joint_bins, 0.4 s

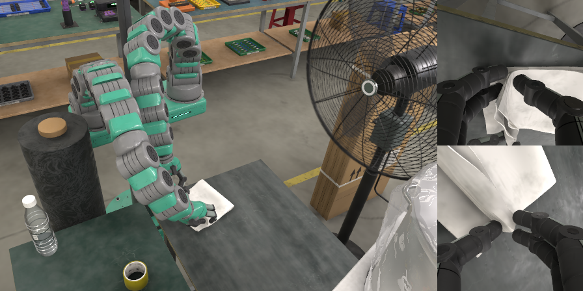R joints -1 20 5 14 32 26 -89, 714 -76 36, -12 61 -78, 37 76 53, 10, tips 0 -17 144, 12 11 145, -12 9 146. L joints -20 12 -23 23 31 15 -51, 559 -107 31, 25 12 -96, -18 98 7, 6, tips 0 12 145, 12 -11 146, -12 -12 146. Camera 1355 -520 989, -62 46 -63, 55 83 6

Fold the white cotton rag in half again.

129 128 128 127 127 129 129 50 128 128 128 128 128 128 128 128 129 130 129 127 126 127 129 131 50 128 129 128 128 127 128 128 127 128
